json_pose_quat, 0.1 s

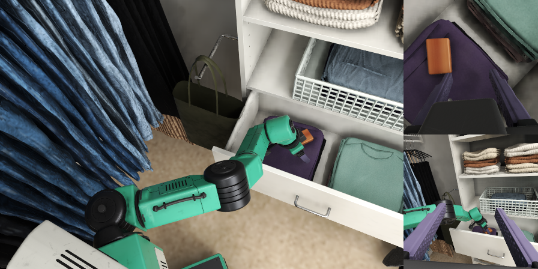R 345 -106 625, 40 91 -11, 88 -41 -21, 80. L 606 298 113, 35 -5 -94, 8 -99 9, 60. Camera 287 -65 1222, 3 45 -89, 93 -35 -14
{"right": {"position": [0.345, -0.106, 0.625], "rotation": [0.424, -0.663, -0.336, -0.517], "gripper": 0.080}, "left": {"position": [0.606, 0.298, 0.113], "rotation": [0.035, 0.983, 0.047, 0.176], "gripper": 0.060}}

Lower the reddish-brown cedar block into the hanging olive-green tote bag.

{"right": {"rotation": [0.424, -0.663, -0.337, -0.517]}, "left": {"position": [0.606, 0.300, 0.112], "gripper": 0.070}}
